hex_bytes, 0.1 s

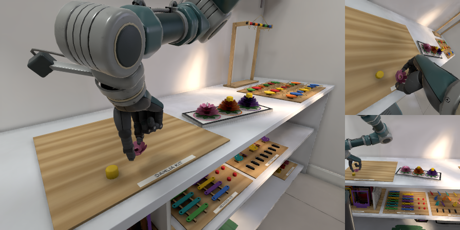R -78 185 319, -1 100 0, 14 0 99, 22, tips 15 21 125, 15 72 125, 6 43 70, -10 41 63, -22 40 57. Base. Camera 261, -1 35 94, 100 2 0

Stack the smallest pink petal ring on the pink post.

7A88CA7AE7FD803807D08800800800800800800800800800800800800800800800800800800
